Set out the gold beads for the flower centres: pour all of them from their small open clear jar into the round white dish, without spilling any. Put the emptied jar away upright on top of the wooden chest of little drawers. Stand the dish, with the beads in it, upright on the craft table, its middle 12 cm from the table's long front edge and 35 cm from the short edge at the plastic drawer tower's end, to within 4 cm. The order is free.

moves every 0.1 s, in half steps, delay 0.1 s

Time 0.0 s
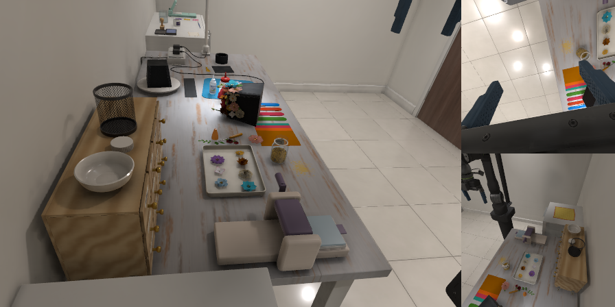C535 R605534417500600500401500487110

hold
R498506502498502502500
R496514506496504502496
R489530512490508504500
R483546515486514507494
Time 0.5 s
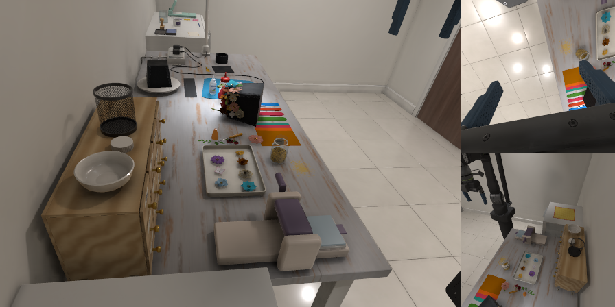C535 R604537418498600497401498490110

R477562523479518511500
R473572525477520513497
R471580531475522515500
R471576529475524515500
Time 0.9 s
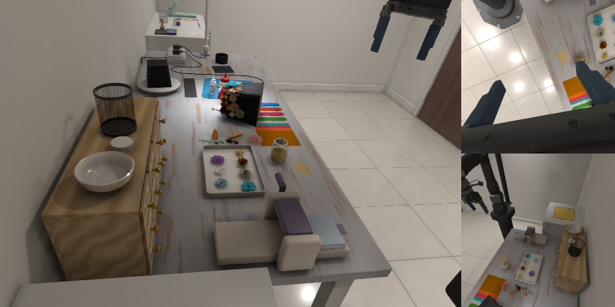C535 R598554424487597480401488508102

R471578531473524513500
R469578531473524513496
R469578531475522515500
R469578531475524515500
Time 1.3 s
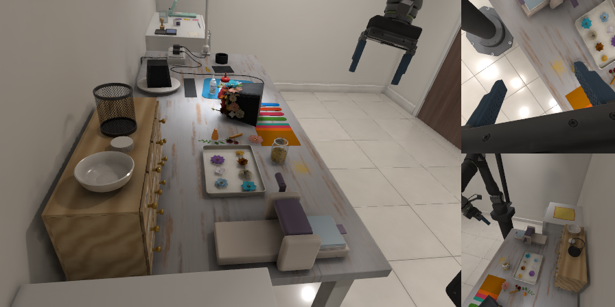C535 R592568429474591467405482525098

R469576529475524515500
R471576531473524515496
R471576531473522513500
R470576533475522513497
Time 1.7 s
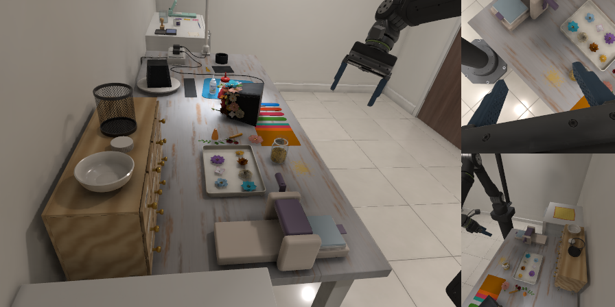C535 R585586437458578454414480547091

R468574533475522513500
R468576533475524515500
R468576535475524515500
R470576535475524515496
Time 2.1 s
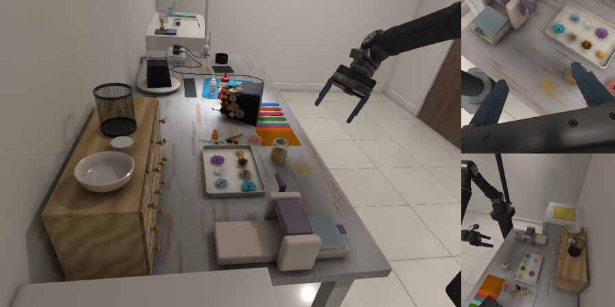C535 R579600443444566450423482562091

R470574535475524513500
R468574535473524513500
R468576537473524515500
R470574535475524515500
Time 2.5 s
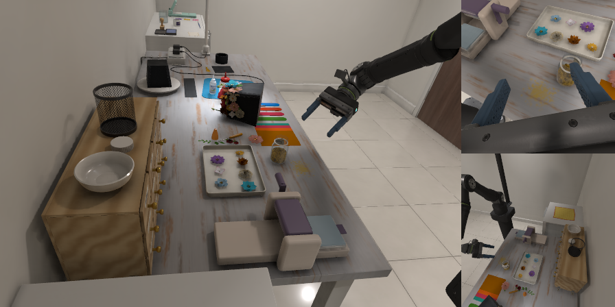C535 R572616450430550449436488576087

R470576535475524513500
R466572533475524513497
R467562525479520511500
R465552514486516509500
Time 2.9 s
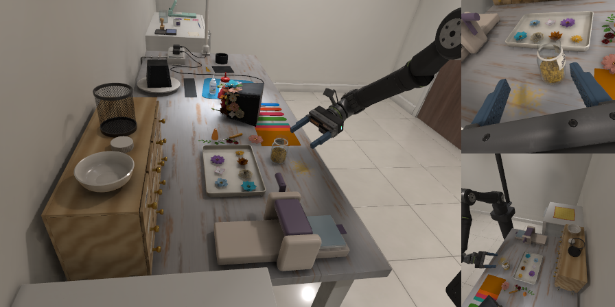C535 R566631457419535454450498587087

R470534505492510506500
R478520499
R488508497498502502500
hold
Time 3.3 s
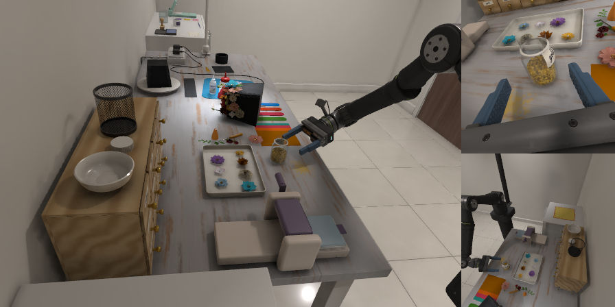C535 R561636457416531456454500589084

R498500500500500500500
R500500500
hold
R498502498
R492502496500500500496
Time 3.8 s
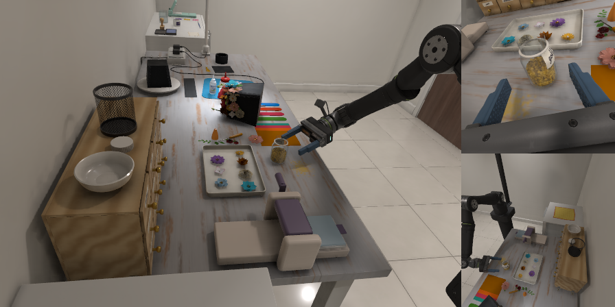C535 R561636457416531456454500589084

R484506493
R474510489500500500494
R467512484
R461514480
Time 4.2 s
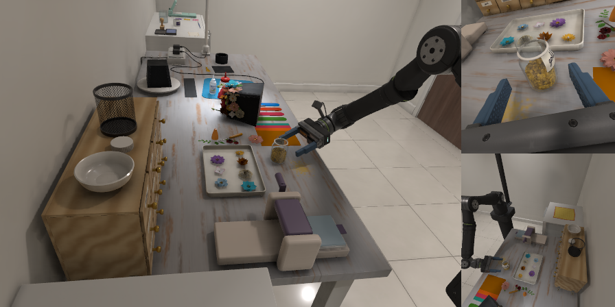C535 R557637455416531456454500589078

R461514480
R463514482
R473510487
R482506491
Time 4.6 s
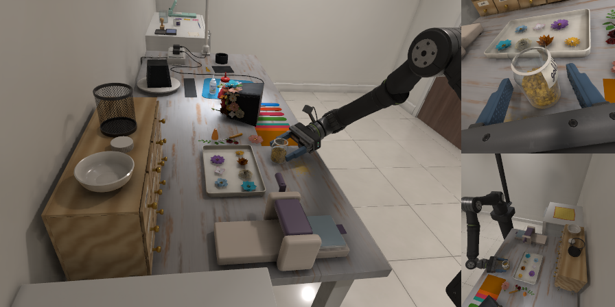C535 R549640451416531456454500589078

R490504496
hold
hold
R500500500500500500460
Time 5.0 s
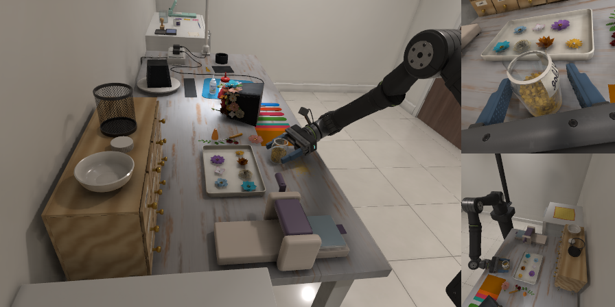C535 R547641450416531456454500589078

R500500500500500500460
R500500500500500500460
hold
R500500500500500500460
R500500500500500500490
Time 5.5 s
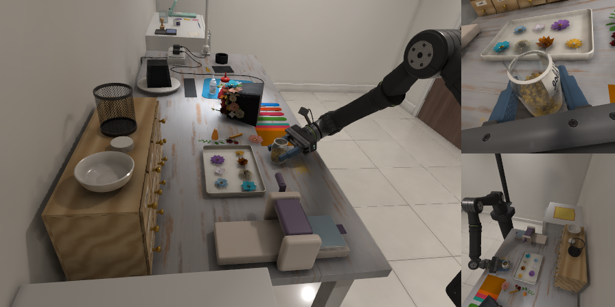C535 R547641450416531456454500589053

R500498500500500500490
R500490500500500500490
R500478500
R500468500
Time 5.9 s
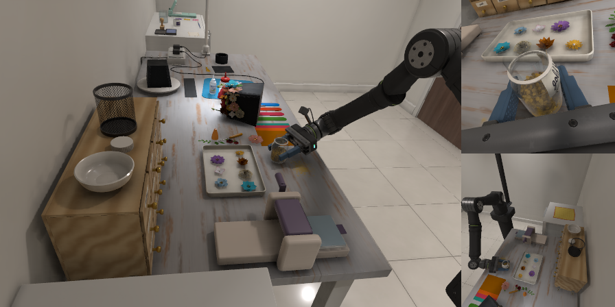C535 R547639450416531456454500589053

R500464500
R500466500
R500474500
R500488500
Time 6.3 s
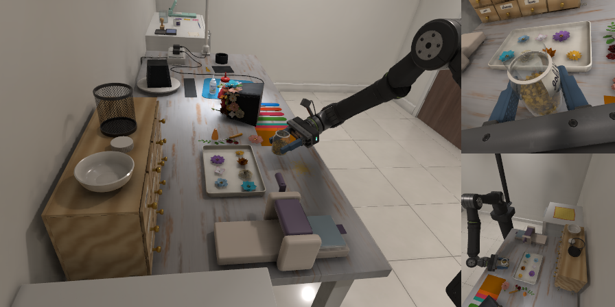C535 R547632450416531456454500589053

hold
hold
R492494494502500498500
R483488483504500498500
R467480470508500496500
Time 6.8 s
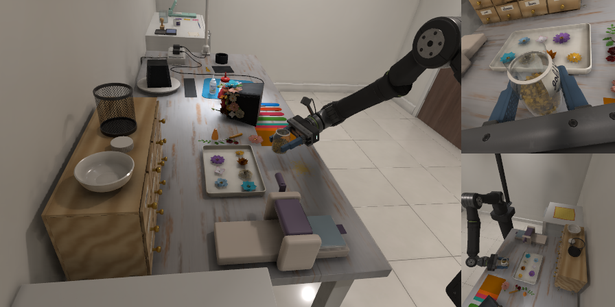C535 R546630449416532457454499589053

R454472460510500496500
R438462447512500495500
R431458439512500495500
R427456435514498495500
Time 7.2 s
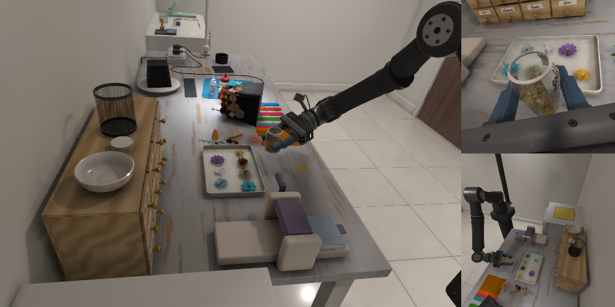C535 R536625440417538459454494589053

R429456437514498493500
R429456437514500493500
R427456437516500495500
R427456437514500495500
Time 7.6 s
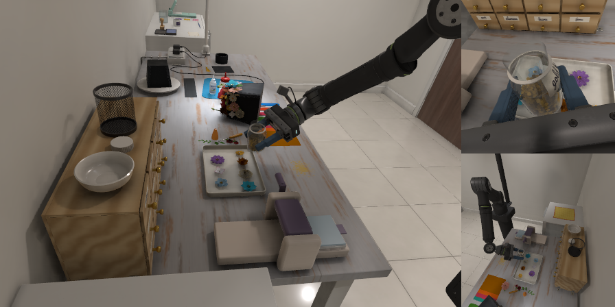C535 R519615425419546464453486587053

R427454437514500495500
R427454437514500495500
R431456439514500495500
R429456437516500495500
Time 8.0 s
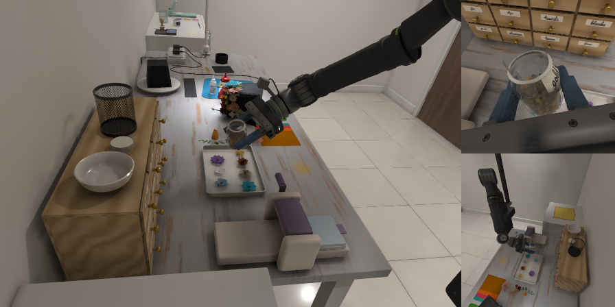C535 R505607414421553468452480586053

R429456437516500495500
R427454435514500495500
R429454437514500493500
R429456439514500493500
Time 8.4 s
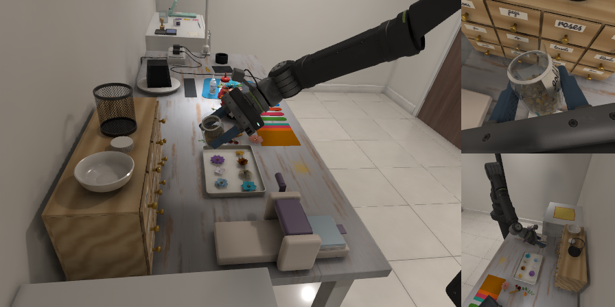C535 R488596399424560475451472583053

R427456439514500495500
R429456439514500495500
R431456439514500495500
R429454437514500495500
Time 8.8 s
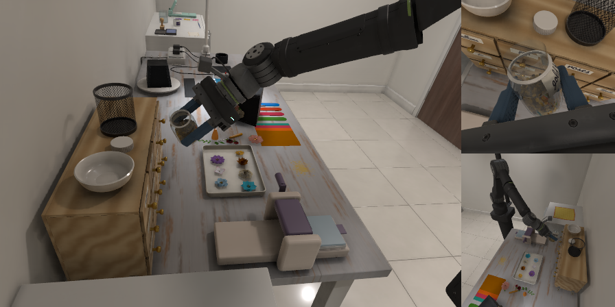C535 R475588387427565481450467580053

R431456441514500495500
R436460445514500495500
R446466453512500497500
R460474464508500498500
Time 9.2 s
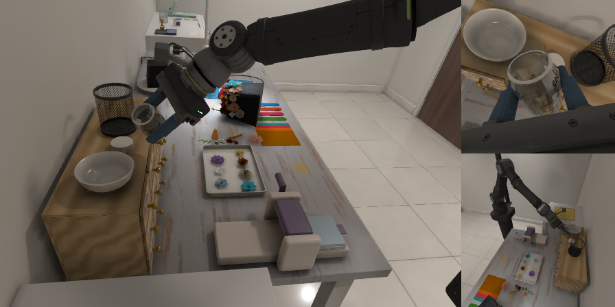C535 R461579375430570488448461576053

R475484479504500498500
R488492489
hold
hold
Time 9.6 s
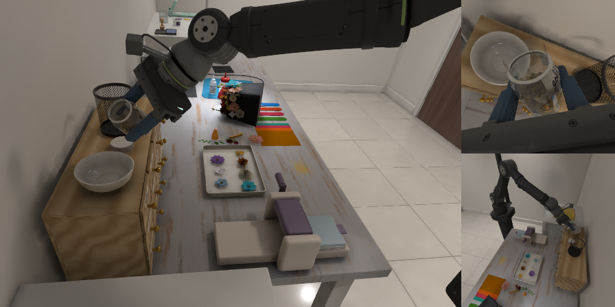C535 R456577371430571490448459575053

hold
hold
hold
hold
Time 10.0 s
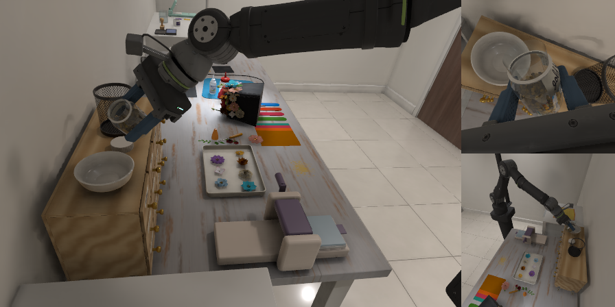C535 R456577371430571490448459575053

hold
hold
R500500500504500498500
R500502502510500496500
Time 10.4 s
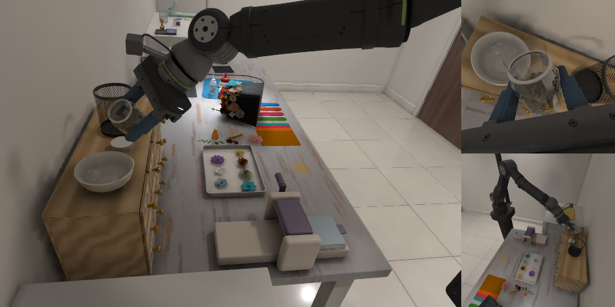C535 R456577371430571490448459575053

R500504504518500495500
R500508506524500491500
R500510506531502487500
R500514508535502486500
